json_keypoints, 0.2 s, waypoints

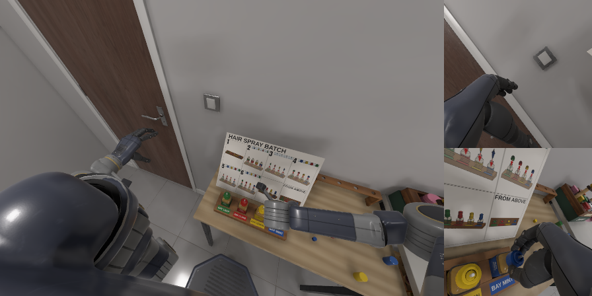R 382 -117 107, 0 0 -100, 74 -67 0, 21, tips 14 29 124, 24 65 125, 6 66 125, -10 43 56, -22 42 51. L 365 453 293, 71 1 -71, -71 -1 -71, 96, tips 15 12 123, 21 -106 124, 4 -106 125, -13 -107 122, -28 -104 102. Base. Camera 106 32 733, 62 26 -74, 39 -92 0
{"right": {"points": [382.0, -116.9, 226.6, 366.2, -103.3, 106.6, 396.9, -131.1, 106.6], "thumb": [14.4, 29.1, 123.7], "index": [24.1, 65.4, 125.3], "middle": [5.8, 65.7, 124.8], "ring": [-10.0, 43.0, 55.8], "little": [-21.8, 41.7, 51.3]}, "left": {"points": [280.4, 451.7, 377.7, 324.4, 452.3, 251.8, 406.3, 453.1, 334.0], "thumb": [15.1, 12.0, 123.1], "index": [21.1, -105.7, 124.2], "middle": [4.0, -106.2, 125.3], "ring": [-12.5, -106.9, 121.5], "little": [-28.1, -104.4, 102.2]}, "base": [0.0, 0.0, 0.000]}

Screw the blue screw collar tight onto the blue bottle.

{"right": {"points": [382.2, -115.4, 227.0, 373.6, -104.8, 107.0, 389.5, -126.5, 107.0], "thumb": [16.7, 46.4, 118.2], "index": [22.8, 55.4, 121.9], "middle": [5.4, 56.9, 121.4], "ring": [-10.2, 43.4, 55.6], "little": [-21.4, 41.7, 51.3]}, "left": {"points": [280.0, 452.0, 377.3, 324.1, 452.6, 251.6, 406.0, 453.4, 333.7]}, "base": [-0.1, -0.1, 0.000]}
